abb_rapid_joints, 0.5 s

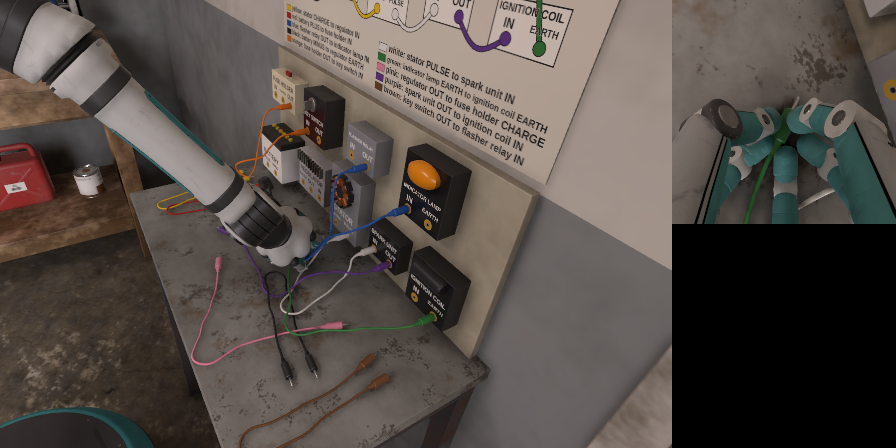R joints 35 35 106 71 39 -10, 640 -220 20, 61 30 -74, 20 -95 -22, 17, tips 0 -17 147, 17 -5 147, 10 15 147, -8 13 145, -14 -7 145. Torso joints 563. Base. Camera 217 -711 553, 59 55 -59, 71 -70 5
MoveAbsJ [34.7,35.2,106.0,71.0,38.8,-9.9], vmax, fine, tool0;
g_MoveTo 17.4;
Set_thumb [0.0,-16.9,147.0];
Set_index [16.6,-5.3,147.0];
Set_middle [10.5,14.6,146.7];
Set_ring [-7.8,13.1,145.3];
Set_little [-14.4,-6.7,145.5];
Set_torso [562.6];
Set_base [0.0,0.0,0.0];

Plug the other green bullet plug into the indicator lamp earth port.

MoveAbsJ [34.7,35.9,105.8,72.0,39.0,-10.8], vmax, fine, tool0;
g_MoveTo 0.0;
Set_thumb [0.0,-9.7,144.7];
Set_index [7.7,-2.9,144.5];
Set_middle [4.9,7.1,143.7];
Set_ring [-5.1,7.7,143.7];
Set_little [-9.1,-3.0,143.9];
